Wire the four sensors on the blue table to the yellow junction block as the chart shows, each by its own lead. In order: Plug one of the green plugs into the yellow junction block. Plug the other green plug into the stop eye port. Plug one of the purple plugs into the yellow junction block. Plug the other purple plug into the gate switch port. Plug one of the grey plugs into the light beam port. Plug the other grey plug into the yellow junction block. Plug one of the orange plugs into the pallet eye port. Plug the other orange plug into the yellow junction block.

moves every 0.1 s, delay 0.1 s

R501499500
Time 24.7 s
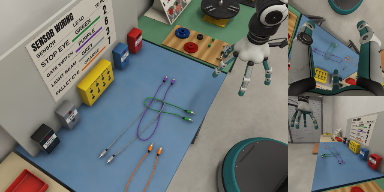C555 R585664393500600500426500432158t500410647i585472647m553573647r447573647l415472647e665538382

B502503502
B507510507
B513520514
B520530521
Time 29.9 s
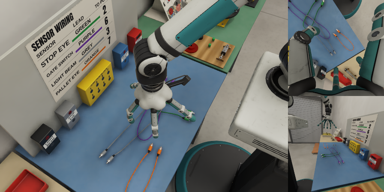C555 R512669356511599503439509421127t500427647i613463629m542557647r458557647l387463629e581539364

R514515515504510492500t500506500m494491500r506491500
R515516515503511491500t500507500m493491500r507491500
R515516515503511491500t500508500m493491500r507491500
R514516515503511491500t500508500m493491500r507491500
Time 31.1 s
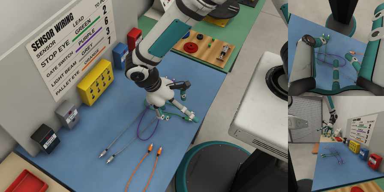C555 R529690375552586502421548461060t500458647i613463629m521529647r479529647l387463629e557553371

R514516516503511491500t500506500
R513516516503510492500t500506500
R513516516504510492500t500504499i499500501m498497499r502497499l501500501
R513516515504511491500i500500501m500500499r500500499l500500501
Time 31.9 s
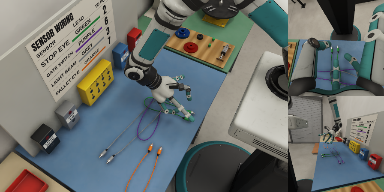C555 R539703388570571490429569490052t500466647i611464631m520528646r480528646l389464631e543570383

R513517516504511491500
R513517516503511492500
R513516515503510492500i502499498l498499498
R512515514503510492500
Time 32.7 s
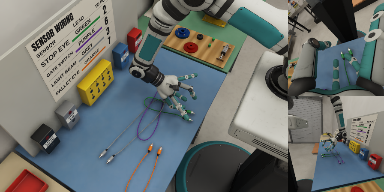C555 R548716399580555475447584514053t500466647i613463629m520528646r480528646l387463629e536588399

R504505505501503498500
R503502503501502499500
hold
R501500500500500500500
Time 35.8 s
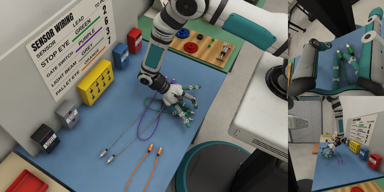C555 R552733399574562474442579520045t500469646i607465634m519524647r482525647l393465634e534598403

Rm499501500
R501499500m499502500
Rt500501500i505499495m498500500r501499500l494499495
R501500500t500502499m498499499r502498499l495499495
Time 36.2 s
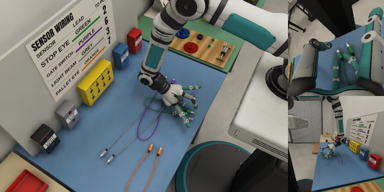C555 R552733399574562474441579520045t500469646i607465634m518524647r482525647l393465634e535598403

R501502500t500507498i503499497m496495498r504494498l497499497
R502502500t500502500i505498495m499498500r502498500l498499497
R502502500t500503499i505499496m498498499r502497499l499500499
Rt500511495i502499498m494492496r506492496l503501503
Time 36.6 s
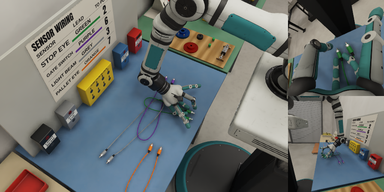C555 R552734399574562474442579520036t500473645i609465633m516521645r485520646l389464630e534599403

Rt500518491i498501502m490487492r510487492l505502504
Rt500514493i493502505m492490494r508490494l506502505
Rt500490505i503499497m505507504r495508504l497499497
Rr492511507
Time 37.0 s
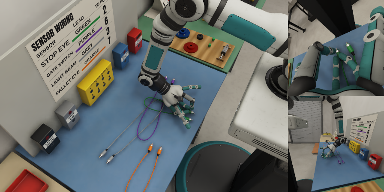C555 R552734399574562474442579520008t500489638i606466635m508510639r493510640l393465634e534599403

R502498500t500485507i507498494m508512506r491512506
R502495500t500493503m505508503
R501492500t500497501m502504501r497504501
R501492500r499502500
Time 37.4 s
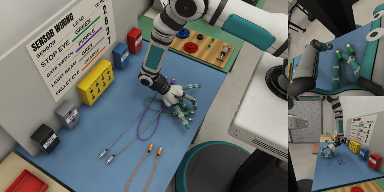C555 R552733399574562474442579520041t500471647i612464629m517523646r483523647l388464629e535597403

R501494500
R501496501
hold
hold
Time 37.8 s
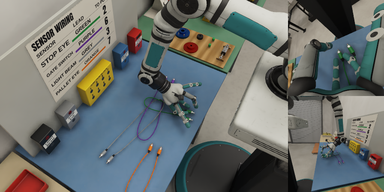C555 R552731399574562474442579520042t500471647i613464629m517524647r483524646l388464629e535596402

R501503500
R501506499
R502506499
R502505500
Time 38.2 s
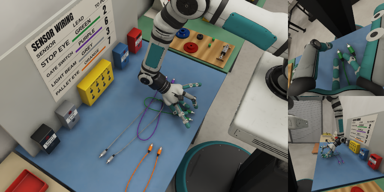C555 R552733399574562474442579520042t500471647i613464629m517524647r483524646l388464629e534598402

R502503500
R502502501
hold
R502501500r500502501
hold
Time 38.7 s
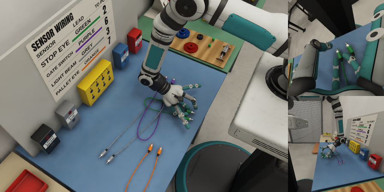C555 R552734399574562474441578520040t500471647i613464629m517522646r483522646l388464629e534598403

Rm499503501
Rr499503501
R503502500
R504502499m499504501r499504501
R505502499
Rt500502500m498501501r501502501
Rt500505500m497498501r503498501
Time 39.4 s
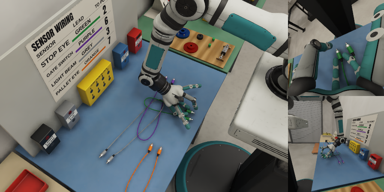C555 R552734399574562474441578520040t500471647i613464629m517522646r483522646l388464629e534598403

R503503500m497497500
Rt500505500m496496500r503497500
Rt500505500m496496500r504497500
Rt500505500r504497500
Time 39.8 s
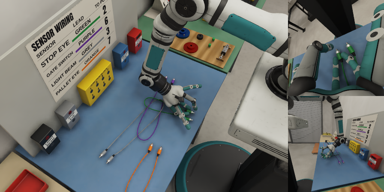C555 R553735399574562474441578520029t500477647i613464629m514517647r486517646l388464629e534599403

Rt500505500m496496500
Rt500505500m496496500r504497500
Rt500505500m495495499r504496500
Rt500505500m494495499r505496499
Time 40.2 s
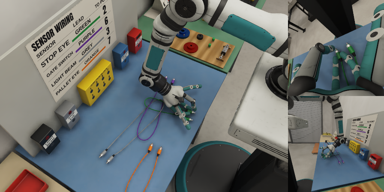C555 R553735399574562474442579520020t500484647i613464629m512514648r487514648l388464629e534599403

Rt500505500m494495499r506495499
Rt500505500m493495499r507495499
Rt500505500m492494498r507495499
Rt500505500m491493499r508494498
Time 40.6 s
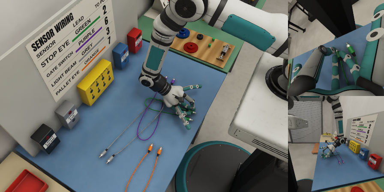C555 R553735399574562474442579520012t500490647i613464629m512510649r487511649l388464629e534599403

Rt500505500m490493500r510493499
Rt500505500r511493500
Rt500503498m489493496r510495496
Rt500505496i496501503m489492494r509494492l502501502
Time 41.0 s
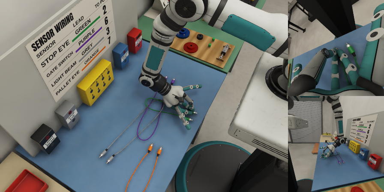C555 R553735399574562474442579520002t500495647i613464629m509505651r490506651l388464629e534599403

Rt500509493i494502505m488490492r511492489l505501504
Rt500512493i494502505m487491493r511492491l506502505
Ri494502505m488491493r510493493l506502505
Ri494502505l506502505
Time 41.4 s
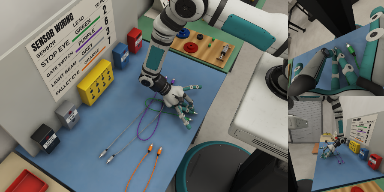C555 R553735399574562474442579520000t500495646i606465634m507502650r493504647l393465634e534599403

Ri494502504l506502504
Ri494502504l506502504
Ri494502504l506502504
R501499500i495502503m489491493l505502503
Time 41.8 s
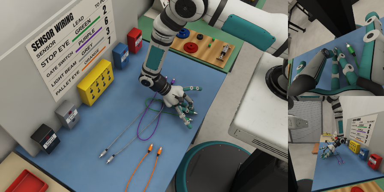C555 R553735399574562474442579520000t500495646i599468640m507502650r493504647l400467639e534599403

R502496501t500503497i501500500m494497497r505499497l499500500
R502493501t500488500i510497493m503510499r495512501l492497494
R503492500t500480501i512496491m510519497r490517501l487496490
R504493499t500479502i511496491m510519497r492515501l488496491
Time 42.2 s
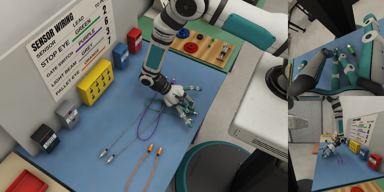C555 R553733399574562474442579520011t500486646i605466636m508508649r491512647l395466635e535597403

R505495498t500485501i508497493m510516499r492512500
R505497498m505508499r496506499
R505498499
R504499499
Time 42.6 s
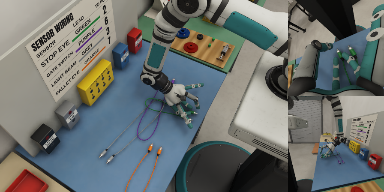C555 R555731398574562474442579520041t500471647i612463629m517523647r483523647l387463629e535595402

hold
hold
R502499500
hold
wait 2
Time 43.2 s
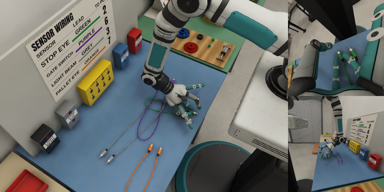C555 R555731398574562474442579520042t500471647i612463629m517523646r483523647l387463629e535595402

R501503501
R501506500
R501507500
R501506501
R501505501
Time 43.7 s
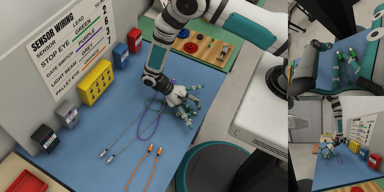C555 R555734398574561474442579520041t500471647i612463629m517523646r483523646l387463629e535598403

R502504500t500502500m499500501r501500501
Rm499502501r500502501
R503503500t500505498i498501502m497501500r502500500l501500501
Rt500509496i494502505m495497498r505497498l504501503
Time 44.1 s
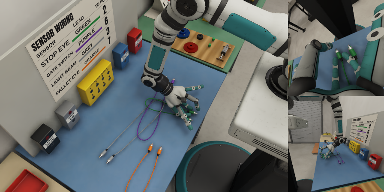C555 R555735398574562474441578520035t500473646i612463629m517518646r484518646l387463629e535598403

Rt500511495m493495497r507495497l507502506
Ri494502505
Rt500494503i505499496m502506503r498506503l496499496
Ri506498495m503508504r497508504
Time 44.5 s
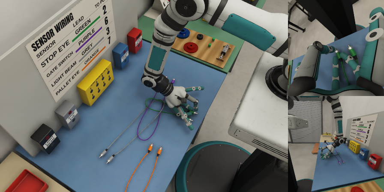C555 R555735398574562474441579520021t500482643i607465634m513514644r488514644l393465634e534599403

Rm503509504r496509504l494498495
Rm503509503r496509503
Rm503509503r496509503
Rm503509503r496510503
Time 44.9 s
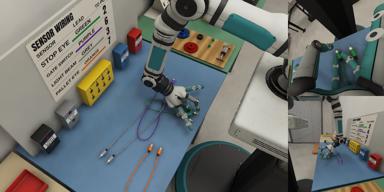C555 R555735398574562474441579520031t500475646i613463629m514517646r486517646l387463629e534598403

Rm503510503
Rr496510503
Rm503510503r496510503
Rm503510503r496511503
Rm503511503
Rr496511503
Rt500502500m500503501r500504501
Rm499500500r501500500
Rt500505498i497501503m497496498r503497498l502501502
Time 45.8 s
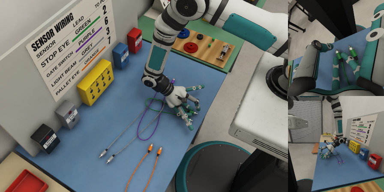C555 R555735398574562474441579520031t500476646i613463629m514518646r486518646l387463629e535598403

Rt500509496i494502505m494494497r505495497l506502505
Rt500509496i494502505m494495497r506495497l506502506
Rt500505498i494502505r504497499l506502505
Ri494502505r504498499l506502505
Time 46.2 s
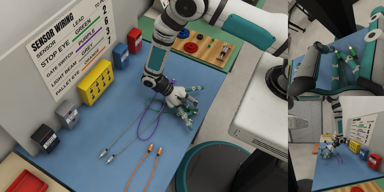C555 R555735398574562474442579520018t500485643i607465634m512513645r487513644l393465634e534599403

Rt500502499i494502505m495497497r505497498l506502505
Rt500503499i494502504l506502505
Ri494502504m494497498r506497498l506502504
Rl503501502
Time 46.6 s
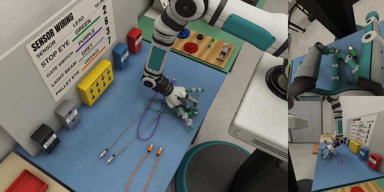C555 R555735398574562474442579520015t500487642i599468640m512511644r487511644l399467639e534599403

Rt500491505i499500500m501506503r500506503l498499498
Rt500492505i511496491m500507503r500507503l489496491
Rt500493504i512496491m500508503r500508503
Ri512496491l490497492
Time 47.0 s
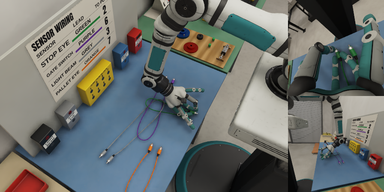C555 R555735398574562474442579520025t500480646i605466635m513515646r487515647l393465634e534599403

Ri507498494m499505501r501505501l494498495
Rm499505501r501505501
Rr502505501
Rm499505501
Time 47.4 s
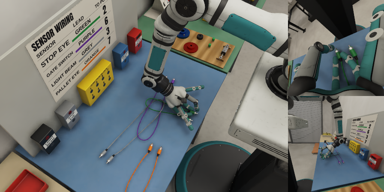C555 R555735398574562474442579520026t500479647i612464630m513516647r487516647l387463629e534599403

Rm498505501r502505501
Rr502506501
Rm498506501
hold
Rm497504500r503504500
Rm498501500r502501500
Rt500504498i499500501m497498498r503497498l501500501
Rt500508497i496501503m495495497r505495497l503501503
Rt500510495i494502505m493493496r507493496l507502506
Ri494502505l507503506
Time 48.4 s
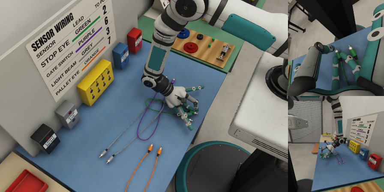C555 R555735398574562474442579520018t500486644i609464632m512513645r488513645l390464632e534599403

Rt500505498i494502505l507502506
Rt500500501i494502505m495498498r505498498l506502505
Rt500501500i494502504m494498497r506497497l506502505
Rt500501499i494502504m493497497r507497497
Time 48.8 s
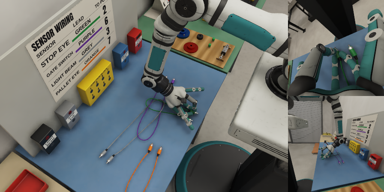C555 R555735398574562474442579520012t500489642i602467637m512510644r488510645l398467638e534599403

Rt500502499i494502504
Ri493502504
Ri493502504
Ri493502504
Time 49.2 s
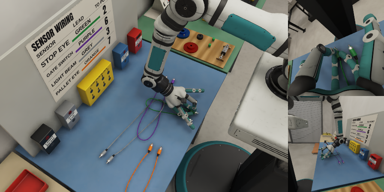C555 R555735398574562474442579520010t500491641i595469642m512509644r488509644l400468640e534599403

Ri495502503m493498498r507498498
Ri496502502
hold
Rt500501500m493497497r507497497
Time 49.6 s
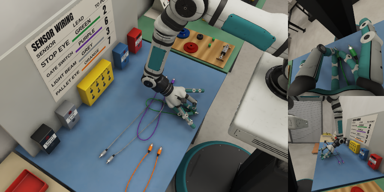C555 R555735398574562474442579520010t500491641i589471645m512509645r488509645l400468640e534599403

hold
Rr508497497
Rt500501500m492498497
R501498500
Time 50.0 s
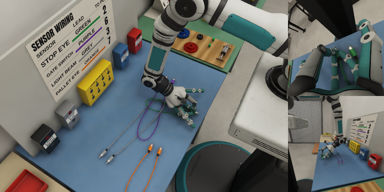C555 R555735398574562474442579520008t500492641i589471645m512508644r488508645l400468640e534599403

R501497500
R501496500t500491505i519493488m499504502r501505502l490497492
R502495500m499505503
R501495500i517494489m498506503r502506502
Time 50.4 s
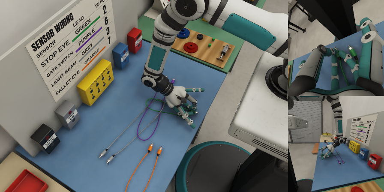C555 R555734398574562474442579520017t500485646i604466636m513512647r487512647l393465634e535597403

R501495501i510497492m496504501r504505501l494498494
Ri507498494m495503500r505504500l495498496
R501498500m494502499
Rr505500499
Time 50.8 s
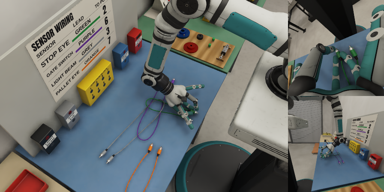C555 R555733398574562474442579520022t500484646i612464630m512515648r488516648l388464630e535596403

Rm494500498r506499498
Rm493499498r507498498
Rm493498497r507497497
Rm493497497r508497497
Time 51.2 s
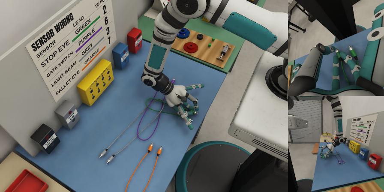C555 R555733398574562474442579520021t500484646i613463629m512516648r488516648l388463629e535596403

R501498501m492497497r508496497
R501495501500499500500m492497497r509496497
R501492500m491497496
R501490500500498500500m491497496r509496496
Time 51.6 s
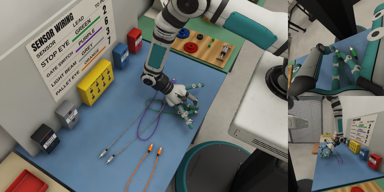C555 R555731398575562475441579519020t500484646i613463629m512515648r488514648l388463629e535595402

R501488500500498500500m491497496r509496496
R499486501500498500500m490497496r510496495
R498485502500497500500m490497496
R498487502500495500500r511497495
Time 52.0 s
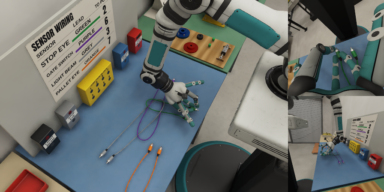C555 R554725398576562478441579517018t500484646i613463629m512513647r489513647l388463629e536590400

R497489502500493500500m489497496
R497491502500491500500
R497491503500489500500r511498495
R496491505500488500500m488497495r512498495
